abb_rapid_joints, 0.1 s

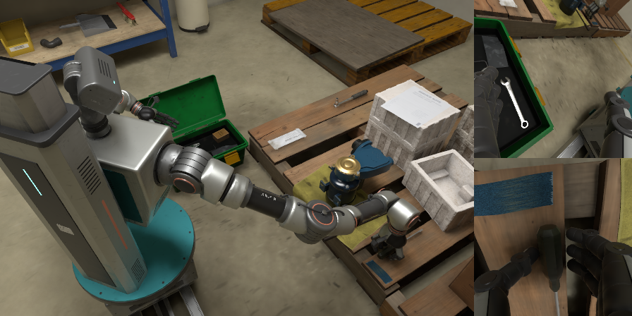R joints 6 66 -10 48 74 -72 -86, 314 -860 159, 0 0 -100, 65 76 0, 34, tips 0 -27 145, 23 25 147, 0 25 147, -23 25 147. L joints 14 15 -9 120 78 -97 73, 487 98 338, -3 -86 -51, -87 -23 43, 126, tips 0 76 145, 23 -74 147, 0 -74 147, -23 -74 147. Torso joints 134. Base. Camera -503 -642 1399, 63 27 -72, 35 -93 -4
T_ROB_R: MoveAbsJ [5.9,66.4,-9.8,48.4,74.0,-72.2,-85.6], vmax, fine, tool0;
T_ROB_R: g_MoveTo 34.0;
T_ROB_R: Set_thumb [0.0,-27.0,145.1];
T_ROB_R: Set_index [23.0,24.9,147.1];
T_ROB_R: Set_middle [0.0,24.7,147.0];
T_ROB_R: Set_ring [-23.0,25.1,146.9];
T_ROB_L: MoveAbsJ [14.1,15.2,-8.5,119.7,77.7,-97.2,72.7], vmax, fine, tool0;
T_ROB_L: g_MoveTo 126.1;
T_ROB_L: Set_thumb [0.0,75.7,144.9];
T_ROB_L: Set_index [23.0,-74.1,146.5];
T_ROB_L: Set_middle [0.0,-74.1,146.5];
T_ROB_L: Set_ring [-23.0,-74.1,146.5];
Set_torso [134.1];
Set_base [0.0,0.0,0.0];

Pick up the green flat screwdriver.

T_ROB_R: MoveAbsJ [5.8,66.3,-9.8,48.5,74.0,-72.1,-85.5], vmax, fine, tool0;
T_ROB_R: g_MoveTo 31.1;
T_ROB_R: Set_thumb [0.0,-24.4,145.1];
T_ROB_R: Set_index [23.0,22.0,147.1];
T_ROB_R: Set_middle [0.0,21.7,146.9];
T_ROB_R: Set_ring [-23.0,22.1,146.9];
Set_base [-0.1,-0.1,0.0];
